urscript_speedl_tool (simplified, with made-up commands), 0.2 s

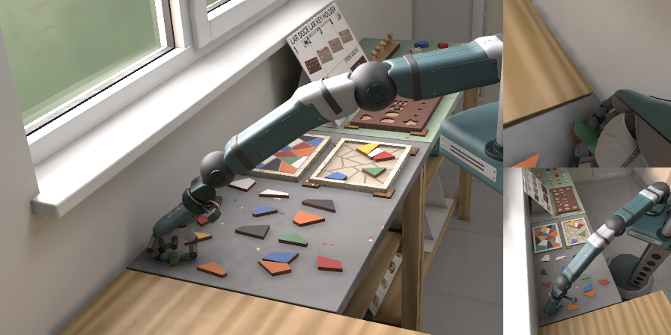R -237 870 1334, 0 100 -3, -100 0 3, 13, tips 17 26 107, 17 66 108, 6 44 67. Base. Camera 866, -4 44 90, 100 8 0

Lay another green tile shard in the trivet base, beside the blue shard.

speedl(in_tool([0.000, 0.000, -0.016, 0.00, 0.00, 0.00]), a=5)
rq_move(228)
set_thumb([0.000, 0.000, 0.000])
set_index([0.000, 0.000, 0.000])
set_middle([0.000, 0.000, 0.000])
set_base([0.000, 0.000, 0.00])
